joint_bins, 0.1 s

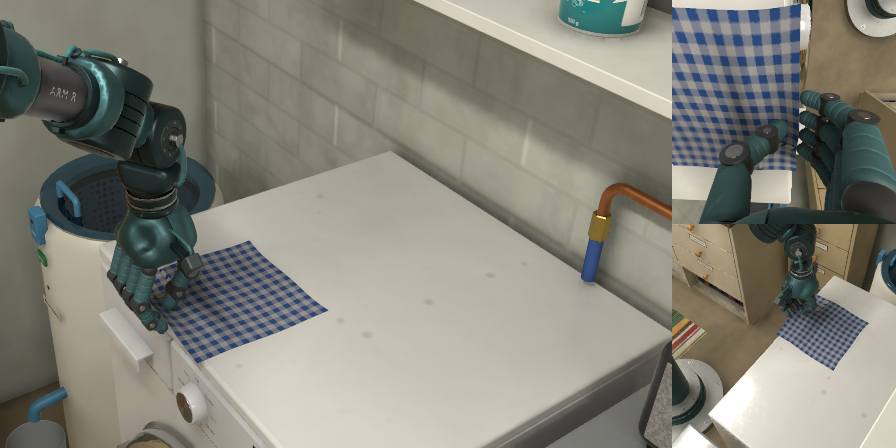R joints 14 37 94 2 47 -150, 612 -159 874, 3 -4 -100, -70 71 -5, 11, tips 0 -5 145, 35 24 146, 12 23 147, -12 24 146, -35 23 147. Camera -293 -481 1612, 83 10 -54, 15 -99 5

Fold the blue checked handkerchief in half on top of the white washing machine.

128 128 128 128 128 128 14 128 128 129 128 127 128 128 126 128 128 127 128 128 126 128
